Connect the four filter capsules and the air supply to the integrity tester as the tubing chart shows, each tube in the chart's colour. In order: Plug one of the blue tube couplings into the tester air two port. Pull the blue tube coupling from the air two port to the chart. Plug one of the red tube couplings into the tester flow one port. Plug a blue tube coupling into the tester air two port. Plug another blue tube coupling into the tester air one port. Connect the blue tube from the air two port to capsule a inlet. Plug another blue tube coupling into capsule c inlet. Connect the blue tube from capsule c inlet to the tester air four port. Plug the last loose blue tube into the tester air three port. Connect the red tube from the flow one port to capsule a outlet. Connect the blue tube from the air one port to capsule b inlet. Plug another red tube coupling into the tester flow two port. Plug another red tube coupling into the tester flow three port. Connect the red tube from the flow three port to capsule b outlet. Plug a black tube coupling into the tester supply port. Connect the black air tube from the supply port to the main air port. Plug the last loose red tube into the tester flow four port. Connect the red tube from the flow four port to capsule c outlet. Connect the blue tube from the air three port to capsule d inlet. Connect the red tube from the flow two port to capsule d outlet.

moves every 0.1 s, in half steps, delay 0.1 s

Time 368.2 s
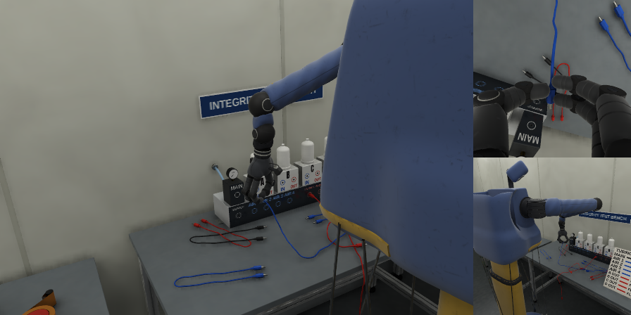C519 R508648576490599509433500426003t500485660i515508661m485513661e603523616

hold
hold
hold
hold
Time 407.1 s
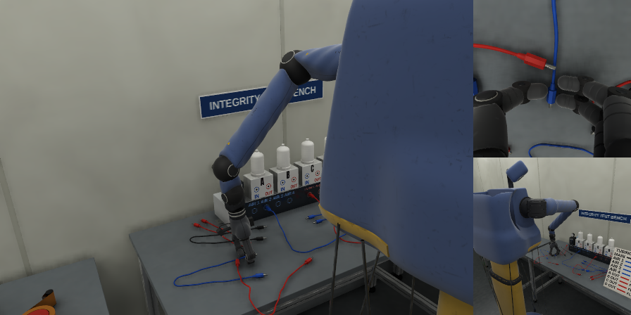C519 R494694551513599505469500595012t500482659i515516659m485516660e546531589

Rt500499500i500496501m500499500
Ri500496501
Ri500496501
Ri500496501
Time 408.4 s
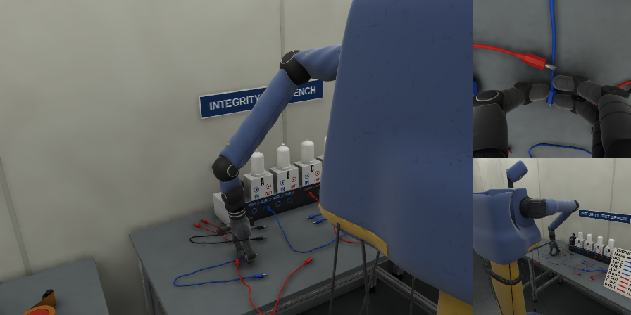C519 R494694551514599505469500595004t500485658i515510659m485513660e546531589

R500500498500502500500t500516490i500487493m500486492
Rt500518489i500486492m500484491
R502500498500500500500t500519488i500485492m500483491
hold
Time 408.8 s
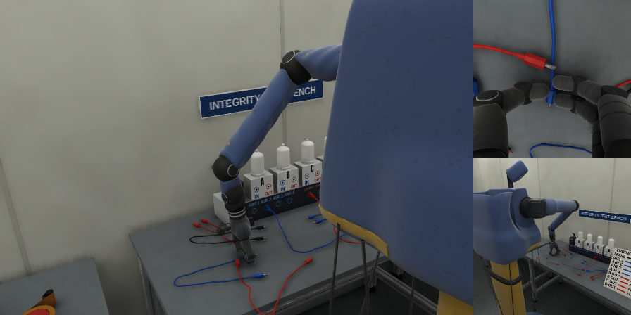C519 R494694551513599504470500595004t500485658i515510659m485513660e546531589

hold
R500500498
hold
hold
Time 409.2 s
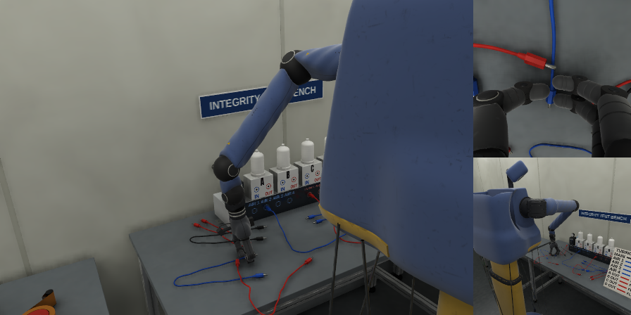C519 R494693551513599504469500595004t500485658i515509659m485513660e546531589

R496474496500512500500
R489444493500526500500
R479410488500540500500
R472390481500550498500t500518489i500486492m500484491e515446515
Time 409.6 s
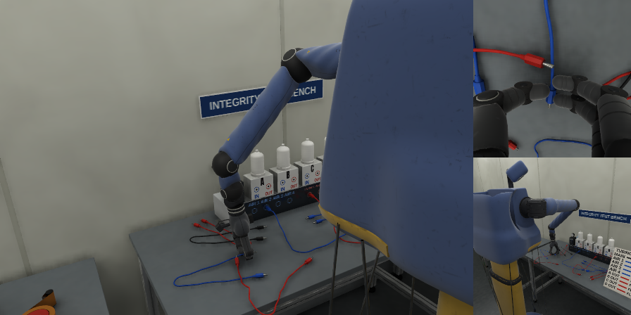C519 R493688551513599503478500597004t500485658i515509660m485513661e548529591

R462380481500556498500t500520487i500485491m500483490e511444511
R458382476500556498500
R453384474500558498500
R451382472498558500500
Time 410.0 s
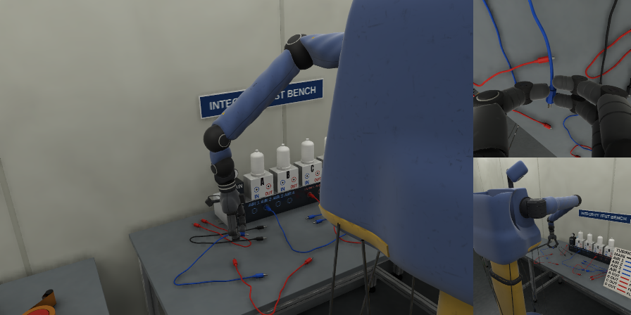C519 R486665548513599498515500599004t500485659i515509660m485513661e550517594

R453382472496556502500
R455384472495556507500
R455382472491556513500
R457384472486556521500e568478540
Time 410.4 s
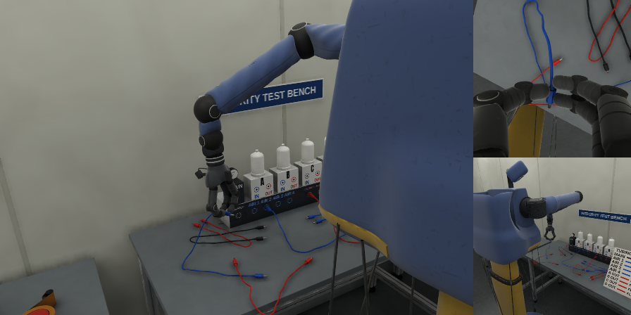C519 R475638542507599491558504581004t500485659i515509660m485513661e557507598

R459384472482556526500e581486545
R461384472479556528500e587498544
R461382472475556529500
R463382473470554527500
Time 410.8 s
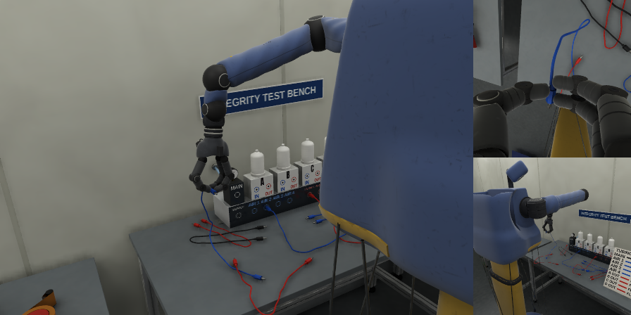C519 R467617537486597482580522555004t500485659i515509660m485513661e569505604

R466380475466552527500
R470380477462550528500
R478378480458550528500
R482376482456548526500e593542529
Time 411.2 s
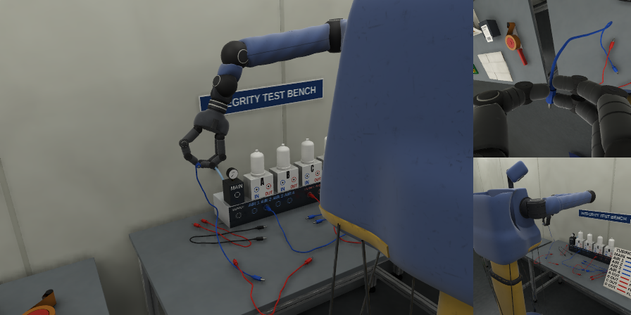C519 R460592532459587472587546514004t500485659i515509660m485513661e586508612

R489376485454546526500e591542524
R489376485450542525500e584546518
R491378487448540525500
R491376487446536523500
